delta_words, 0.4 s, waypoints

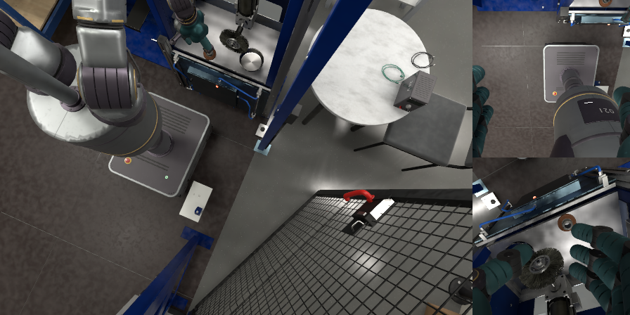R -170 1201 725, 8 99 12, -68 -3 73, 62, tips 0 -46 232, 37 44 235, 0 44 235, -37 44 235. L -563 833 730, 0 100 0, 92 0 -39, 202, tips 0 120 232, 37 -117 235, 0 -117 235, -37 -117 235. Camera 1538, 1 99 13, 100 -1 0

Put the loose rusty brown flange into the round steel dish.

R right 10 down 139 away 63 tipnear 1 tipleft 1 open 1t500500500i500500500m500500500r500500500 L right 0t500500500i500500500m500500500r500500500
